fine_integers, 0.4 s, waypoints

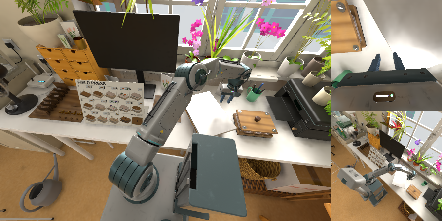R -348 -535 150, 0 0 -100, 100 5 0, 36. Base. Head -80 53. Camera -64 76 773, 10 -60 -80, -99 -17 0
-34777,-53479,14959,21603,22770,-45,3647,0,0,0,-14001,9191

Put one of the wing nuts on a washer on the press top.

-33534,-52897,15143,21696,22677,-40,3047,0,0,0,-13998,9191
